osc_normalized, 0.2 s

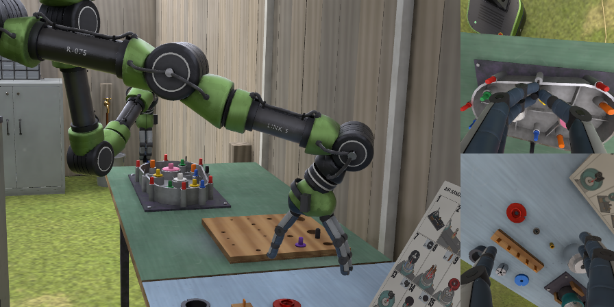R 706 -236 134, 0 -1 -100, 94 -34 0, 126, tips 0 -75 146, 12 74 147, -12 74 147. L 181 628 131, 2 -9 -100, -35 93 -9, 0, tips 0 9 145, 12 -6 146, -12 -8 147. Base. Camera 668 -1392 567, -10 97 -20, 99 11 3

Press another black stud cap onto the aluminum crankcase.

[0.000, 0.000, 0.000, 0.000, 0.000, 0.000, -1.00, 0.000, 0.000, 0.000, 0.000, 0.000, 0.000, 0.000, 0.000, 0.000, -0.002, 0.002, -0.037, 0.000, 0.000, 0.000, 1.00, 0.000, 0.000, 0.000, 0.000, 0.000, 0.000, 0.000, 0.000, 0.000, 0.000, 0.000, 0.000]
